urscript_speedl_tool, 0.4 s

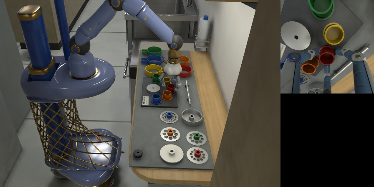R 167 829 1168, 0 100 0, 100 0 4, 52, tips 0 -34 146, 29 17 146, -30 17 146. Base. Camera 1742, 0 60 80, 100 0 0

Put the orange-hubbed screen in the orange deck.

speedl(in_tool([0.002, 0.000, -0.053, 0.00, 0.00, 0.00]), a=5)
rq_move(162)
set_thumb([0.000, 0.000, 0.000])
set_index([0.000, 0.000, 0.000])
set_middle([0.000, 0.000, 0.000])
set_base([0.000, 0.000, 0.000])
